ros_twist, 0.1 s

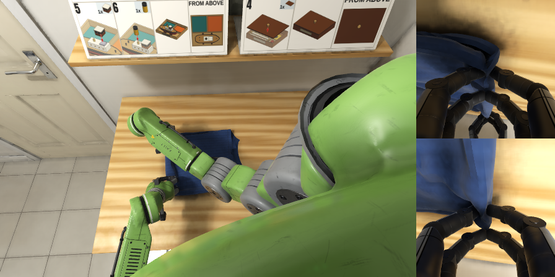R 540 -92 852, 23 -25 -94, 44 89 -13, 2, tips 19 -11 146, 18 7 144, -18 6 144, -18 -5 143. L 343 -6 855, 42 -31 -85, 45 89 -11, 2, tips 19 10 145, 18 -7 144, -18 -6 144, -18 5 144. Base. Camera 88 -32 1622, 40 -24 -89, -51 -86 0

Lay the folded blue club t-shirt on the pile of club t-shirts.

right_twist: {linear: {x: -0.002, y: -0.004, z: 0.055}, angular: {x: 0.00, y: 0.00, z: 0.00}}
right_gripper: {position: 0.000}
right_thumb: {thumb_x: 0.000, thumb_y: 0.000, thumb_z: 0.000}
right_index: {index_x: 0.000, index_y: -0.016, index_z: -0.007}
right_middle: {middle_x: 0.000, middle_y: 0.000, middle_z: 0.000}
right_ring: {ring_x: 0.000, ring_y: 0.000, ring_z: 0.000}
left_twist: {linear: {x: -0.005, y: -0.007, z: 0.056}, angular: {x: 0.00, y: 0.00, z: 0.00}}
left_gripper: {position: 0.000}
left_thumb: {thumb_x: 0.000, thumb_y: 0.000, thumb_z: 0.000}
left_index: {index_x: 0.000, index_y: 0.000, index_z: 0.000}
left_middle: {middle_x: 0.000, middle_y: 0.000, middle_z: 0.000}
left_ring: {ring_x: 0.000, ring_y: 0.000, ring_z: 0.000}
cmd_vel: {linear: {x: 0.000, y: 0.000}, angular: {z: 0.00}}
